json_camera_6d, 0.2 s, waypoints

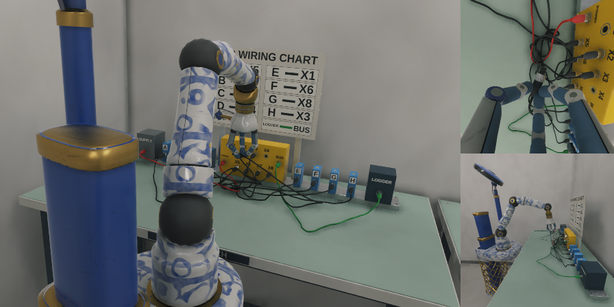R 38 0 1263, -4 89 46, 84 -22 50, 7, tips 0 -16 146, 6 8 143, -6 7 144. Base. Camera 545, 6 -95 -31
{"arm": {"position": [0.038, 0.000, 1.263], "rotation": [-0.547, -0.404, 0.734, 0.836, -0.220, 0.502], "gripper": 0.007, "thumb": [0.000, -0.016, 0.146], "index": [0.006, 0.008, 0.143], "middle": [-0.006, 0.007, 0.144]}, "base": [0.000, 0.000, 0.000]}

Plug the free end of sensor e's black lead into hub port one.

{"arm": {"position": [0.020, -0.016, 1.286], "rotation": [-0.253, -0.486, 0.836, 0.967, -0.132, 0.216], "gripper": 0.000, "thumb": [0.000, 0.000, 0.138], "index": [-0.006, -0.003, 0.135], "middle": [0.008, -0.005, 0.133]}, "base": [0.000, 0.000, 0.000]}
